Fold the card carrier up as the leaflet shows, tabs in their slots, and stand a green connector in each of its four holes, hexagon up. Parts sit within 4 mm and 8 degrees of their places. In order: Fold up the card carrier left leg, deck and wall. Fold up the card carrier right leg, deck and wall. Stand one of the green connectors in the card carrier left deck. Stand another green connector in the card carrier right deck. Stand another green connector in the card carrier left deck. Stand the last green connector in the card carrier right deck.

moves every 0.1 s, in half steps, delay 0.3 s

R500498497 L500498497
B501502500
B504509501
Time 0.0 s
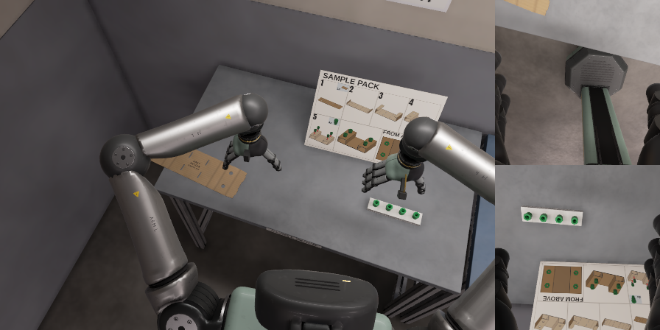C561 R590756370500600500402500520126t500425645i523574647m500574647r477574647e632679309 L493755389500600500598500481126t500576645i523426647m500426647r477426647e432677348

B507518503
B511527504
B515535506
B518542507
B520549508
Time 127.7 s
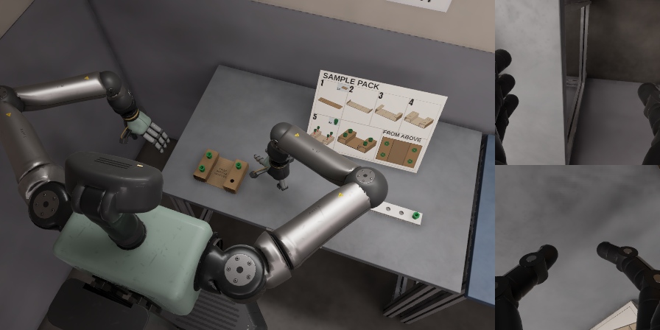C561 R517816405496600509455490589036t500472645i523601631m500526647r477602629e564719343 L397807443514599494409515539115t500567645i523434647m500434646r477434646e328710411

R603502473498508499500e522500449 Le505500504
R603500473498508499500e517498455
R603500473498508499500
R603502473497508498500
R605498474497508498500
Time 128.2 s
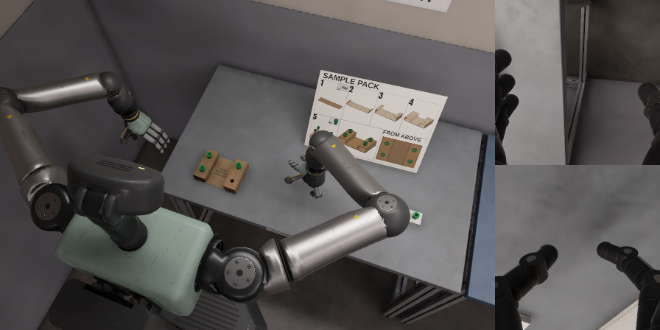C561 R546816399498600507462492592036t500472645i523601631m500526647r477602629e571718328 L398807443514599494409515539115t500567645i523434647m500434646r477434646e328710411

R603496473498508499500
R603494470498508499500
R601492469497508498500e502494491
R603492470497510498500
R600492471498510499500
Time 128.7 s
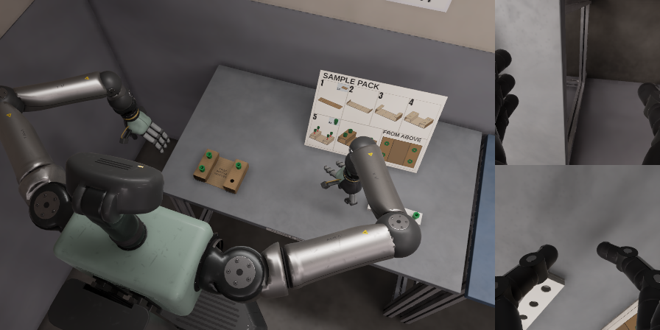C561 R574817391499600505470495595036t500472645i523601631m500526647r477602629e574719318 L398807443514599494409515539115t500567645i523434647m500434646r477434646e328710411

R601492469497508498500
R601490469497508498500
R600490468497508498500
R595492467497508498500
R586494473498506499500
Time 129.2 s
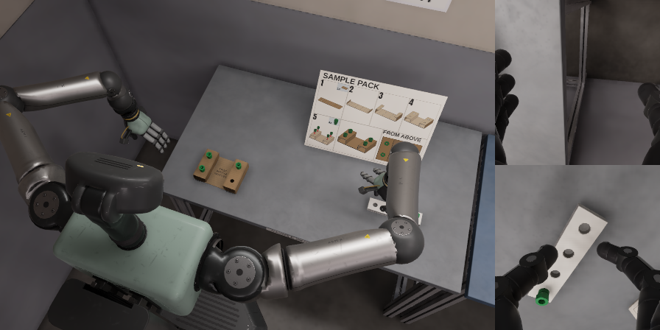C561 R606815382499600502478498598036t500472645i523601631m500526647r477602629e574718318 L398807443514599494409515539115t500567645i523434647m500434646r477434646e328710411

R573500477500506497500
R556508482498506496500e478522559
R534506488
hold
hold
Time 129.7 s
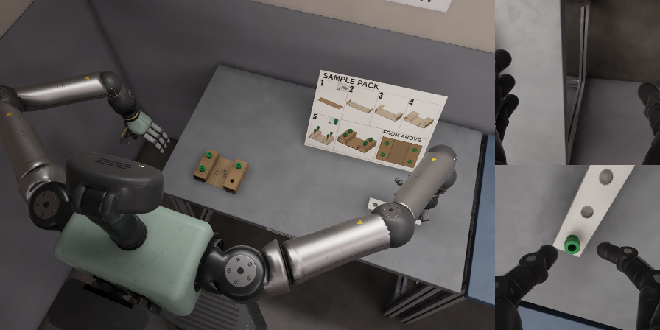C561 R626815376499600501484499599036t500472645i523601631m500526647r477602629e570722331 L398807443514599494409515539115t500567645i523434647m500434646r477434646e328710411

hold
R498502496
R496524499
R493544502500498500500
R493542502
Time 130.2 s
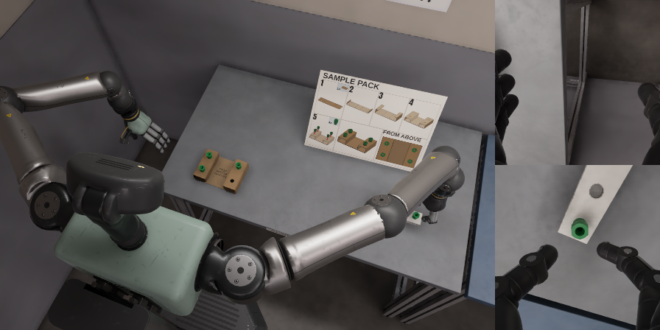C561 R629816375500600500485500599036t500472645i523601631m500526647r477602629e570723333 L398807443514599494409515539115t500567645i523434647m500434646r477434646e328710411

R496530499500498500500
R497518498
R497512498
R497506498
hold
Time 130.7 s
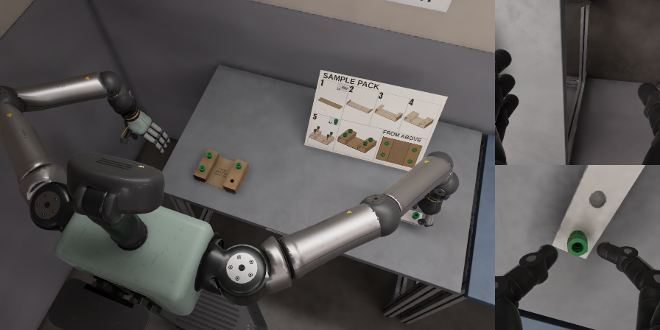C561 R629826376500600500484500599036t500472645i523601631m500526647r477602629e568730336 L398807443514599494409515539115t500567645i523434647m500434646r477434646e328710411

hold
Rt500502500i500502498m500498500
Rt500505500m500495500
hold
Rt500505500m500495500
Rt500505500m500495500
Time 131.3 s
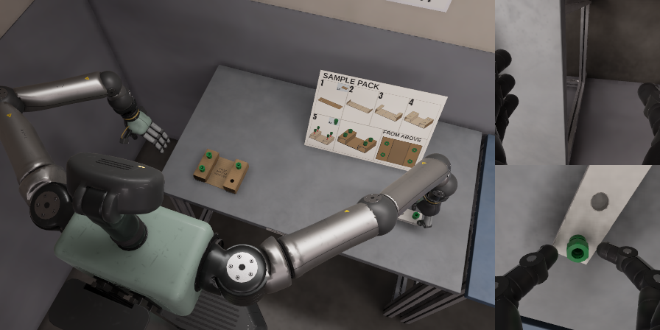C561 R629827376500600500484500599033t500474645i523600631m500524647r477602629e567731337 L398807443514599494409515539115t500567645i523434647m500434646r477434646e328710411

R495498496t500505500m500495500
Rt500505500m500495500
Rt500505500m500495500
Rt500505500m500495500
Rt500503499i500502498m500494498r500499501
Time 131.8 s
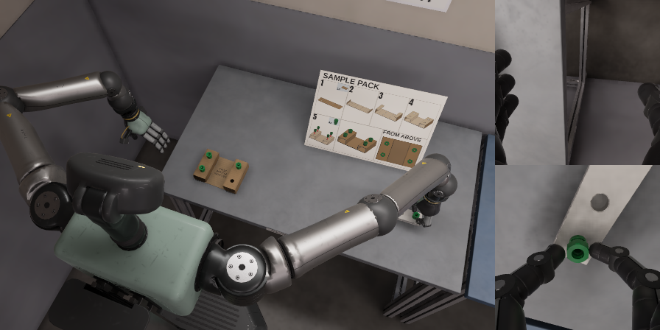C561 R629827376500600500484500599019t500480645i523600632m500517647r477602629e567731337 L398807443514599494409515539115t500567645i523434647m500434646r477434646e328710411

Rt500508497i500499500m500486494r500496504
Rt500513494i500496503m500478489r500494505
R497496498t500514494i500494504r500494505
R497490498t500515494i500495504m500478490r500494505
R495484496i500497502r500494505
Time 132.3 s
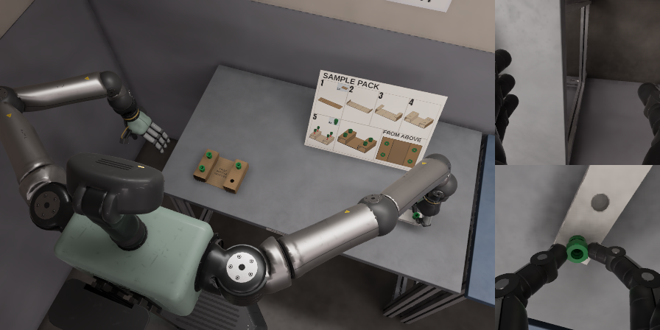C561 R629827376500600500484500599014t500483645i523595636m500515646r477598633e567731337 L398807443514599494409515539115t500567645i523434647m500434646r477434646e328710411

R495478496r500493505
R497472498i500499500
R497464498i500498501
R495462496i500496503r500495503
R494474498i500494503r500495503
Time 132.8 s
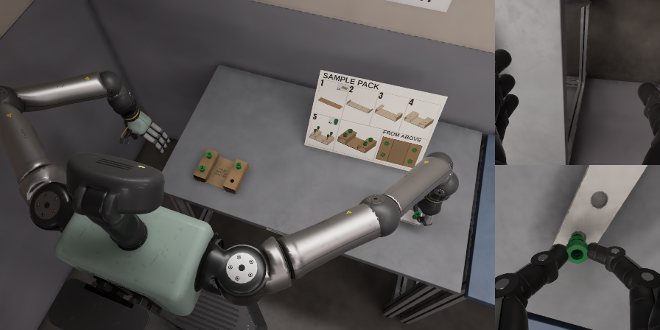C561 R629823376500600500484500599014t500483645i523589640m500515646r477590639e568728335 L398807443514599494409515539115t500567645i523434647m500434646r477434646e328710411

Ri500496502r500495503
R497498498i500499500r500496502
Ri500498501
Ri500496502r500497501
R490498497
